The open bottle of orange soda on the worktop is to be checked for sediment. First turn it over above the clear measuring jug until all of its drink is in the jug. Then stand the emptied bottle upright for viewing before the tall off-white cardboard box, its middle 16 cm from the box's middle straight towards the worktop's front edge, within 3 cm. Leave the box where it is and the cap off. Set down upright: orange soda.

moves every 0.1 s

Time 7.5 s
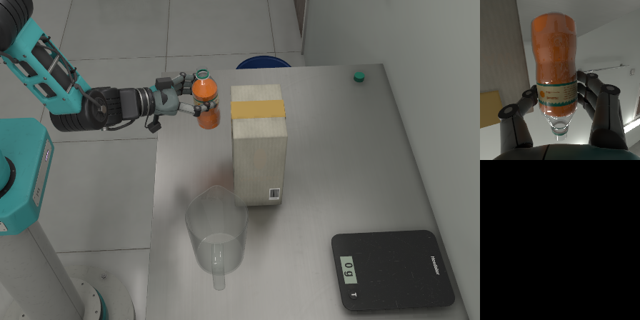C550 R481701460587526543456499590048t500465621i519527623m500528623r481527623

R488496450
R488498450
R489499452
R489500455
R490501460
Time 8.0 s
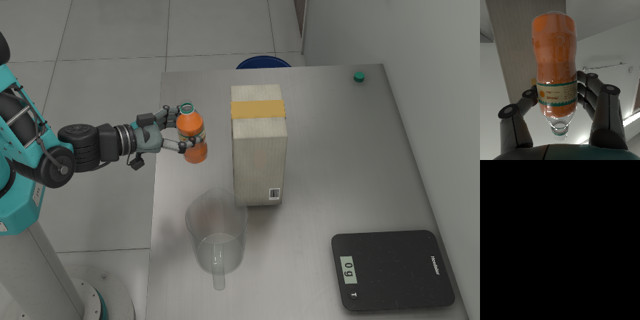C550 R474700434586526545454499589048t500465621i519527623m500528623r481527623

R492501464
R494501471
R495500477
R496500485
R497500491
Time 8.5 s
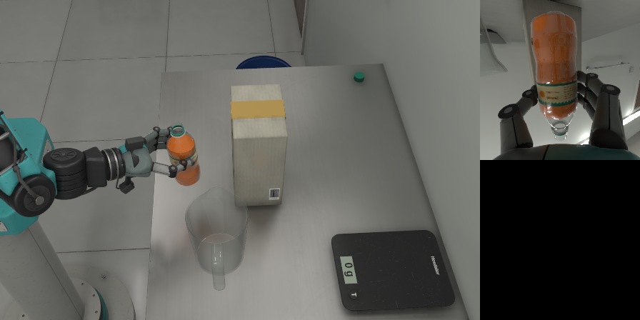C550 R471700421586526545454499589048t500465621i519527623m500528623r481527623

R499500495
R500500498
hold
hold
R500499500502501501500
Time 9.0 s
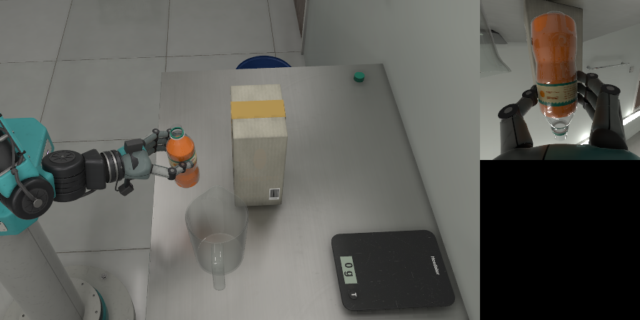C550 R471700420586526545454499589048t500465621i519527623m500528623r481527623

R500499499505502503500
R501499498510503505500
R503498496515504508500
R504497495519506510500
R505495494521507511500
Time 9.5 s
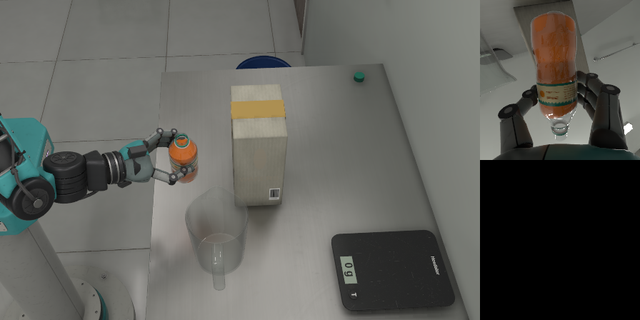C550 R472699418586526544464469588048t500465621i519527623m500528623r481527623

R507494492523507512500
R508494491523507512500
R510495490523507512500
R511495490522506511500
R510496492520506511500
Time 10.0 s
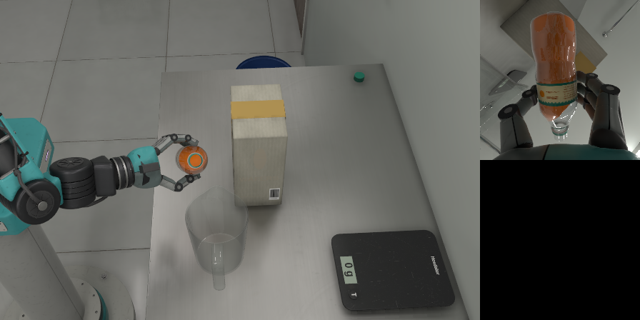C550 R478696413586525545485429569048t500465621i519527623m500528623r481527623

R509497493519506510500
R507498494517505509500
R506499494515505508500
R505499496513504506500
R504499498512504506500t500524495i500486497m500485497r500486497
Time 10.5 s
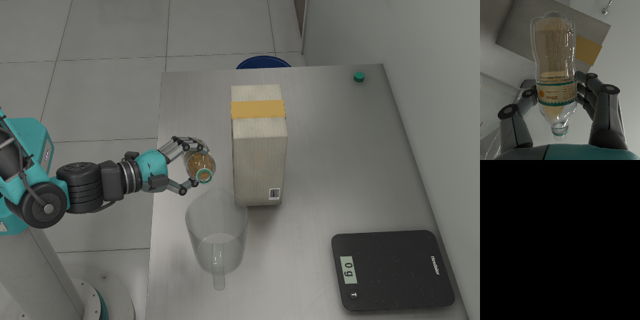C550 R481696410586525544502411546048t500465621i519527623m500527623r481527623

R502499500512504506500
R502498501512503505500
R502498501512503505500
R502498501512503505500
R502498501512503505500
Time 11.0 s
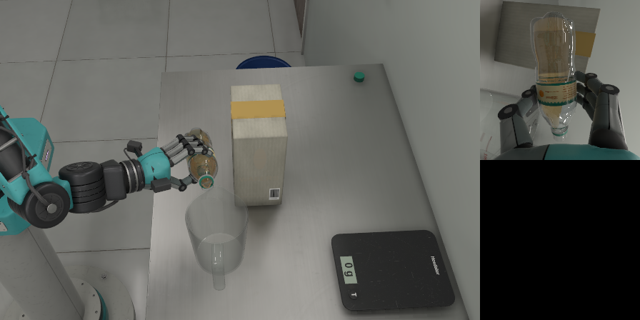C550 R483695410586524545514404524048t500464621i519526623m500527623r481526623

R502499501512503505500
R502498501512503505500
R503498501512503505500
R503497500512503505500
R503496499512503505500
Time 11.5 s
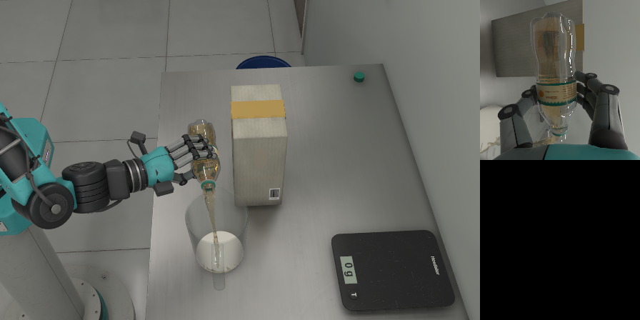C550 R484694411587522545524403501048t500464621i519526623m500527623r481526623

R503496498512503505500
R503495498512503505500
R503495497512503504500
R503494496512503504500
R504495495514503505500
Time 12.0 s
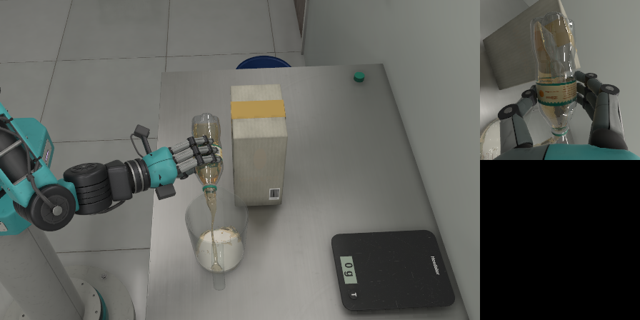C550 R486691409587519545532408477048t500464621i519526623m500527623r481526623

R504494494515503506500
R505494492515503506500
R505493491516503506500
R505492490518503507500
R505492490519503507500
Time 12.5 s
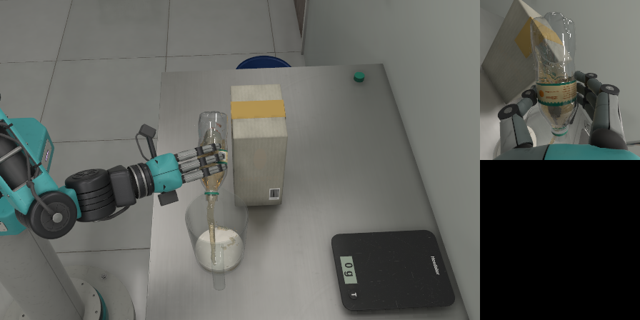C550 R489688404588515545540425448048t500464621i519526623m500527623r481526623

R506492489520504507500
R507493487520504508500
R506493487520503509500
R506494486520502509500
R507495486520502508500
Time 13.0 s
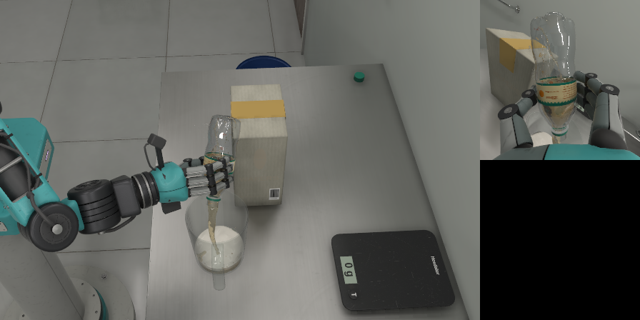C550 R492684397588512546546457422048t500464621i519526623m500527623r481526623

R507496487519503508500
R506497489516502507500
R504498490512502506500
R503499493508501504500
R502499496505501503500
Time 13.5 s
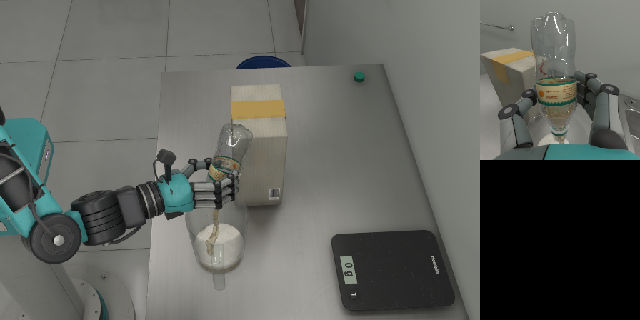C550 R495683392588511546547482413048t500464621i519526623m500527623r481526623

hold
hold
hold
hold
hold
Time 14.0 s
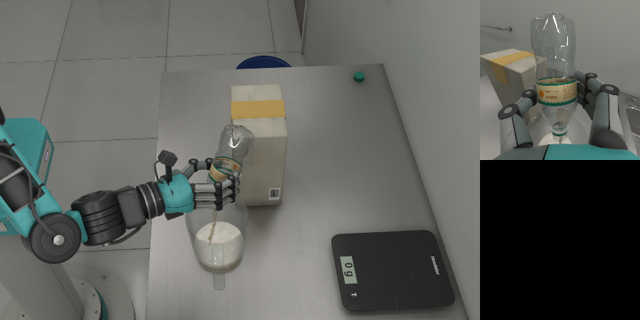C550 R495683392589511545546483413048t500464621i519526623m500527623r481526623

hold
hold
hold
hold
hold
